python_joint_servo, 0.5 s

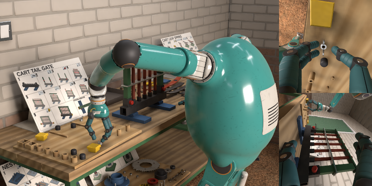R joints 69 80 -124 116 45 70 -10, 287 -174 962, 23 95 21, -24 -16 96, 126, tips 0 -75 146, 12 74 147, -12 74 147. L joints 99 102 -116 118 -87 59 47, 333 435 893, 0 0 -100, 96 28 0, 27, tips 0 22 146, 12 -22 146, -12 -21 146. Torso joints 483. Base. Camera -721 1568 1523, 58 -77 -28, -80 -60 -1
right.servo_j([1.206, 1.400, -2.168, 2.026, 0.789, 1.229, -0.181])
right.gripper.move(0.126)
right.move_thumb(0.000, -0.075, 0.146)
right.move_index(0.012, 0.074, 0.147)
right.move_middle(-0.012, 0.074, 0.147)
left.servo_j([1.734, 1.777, -2.025, 2.062, -1.511, 1.030, 0.825])
left.gripper.move(0.027)
left.move_thumb(0.000, 0.022, 0.146)
left.move_index(0.012, -0.022, 0.146)
left.move_middle(-0.012, -0.021, 0.146)
torso.move(0.483)
base.move(0.000, 0.000, 0.000)

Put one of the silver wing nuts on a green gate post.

left.servo_j([1.715, 1.760, -2.029, 2.053, -1.521, 1.006, 0.832])
left.gripper.move(0.026)
